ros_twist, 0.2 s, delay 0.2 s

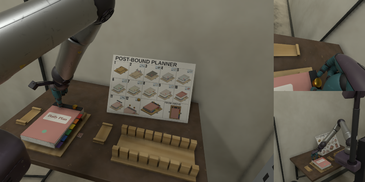R 551 105 80, 3 2 -100, 71 70 3, 15, tips 16 25 124, 15 67 124, 7 43 68, -10 40 60, -22 41 54. Base. Camera -59 -326 592, 84 9 -53, 15 -99 7

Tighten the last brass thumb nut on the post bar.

twist: {linear: {x: 0.003, y: 0.002, z: 0.000}, angular: {x: 0.00, y: 0.00, z: 0.00}}
gripper: {position: 0.018}
thumb: {thumb_x: 0.000, thumb_y: 0.000, thumb_z: 0.000}
index: {index_x: 0.000, index_y: 0.006, index_z: -0.001}
middle: {middle_x: 0.000, middle_y: 0.000, middle_z: 0.006}
ring: {ring_x: 0.000, ring_y: -0.002, ring_z: 0.010}
little: {little_x: 0.000, little_y: 0.000, little_z: 0.000}
cmd_vel: {linear: {x: 0.000, y: 0.000}, angular: {z: 0.00}}
